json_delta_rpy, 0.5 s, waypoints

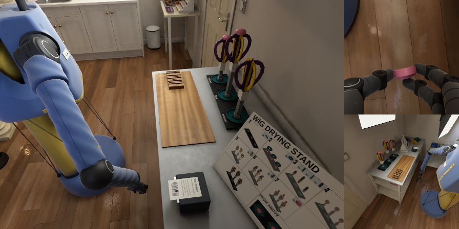R 319 -447 177, 4 22 -98, 90 -43 -5, 26, tips 0 -25 175, 15 33 179, -15 13 174. Base. Camera 335 -1175 1556, 25 69 -68, 93 -37 -2

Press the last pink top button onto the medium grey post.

{"arm": {"position": {"x": 0.0, "y": 0.4, "z": 125.2}, "grip": 0.07, "thumb": {"thumb_x": 0.0, "thumb_y": 17.4, "thumb_z": -5.8}, "index": {"index_x": 0.0, "index_y": -29.2, "index_z": -9.0}, "middle": {"middle_x": 0.0, "middle_y": -1.8, "middle_z": -0.5}}}
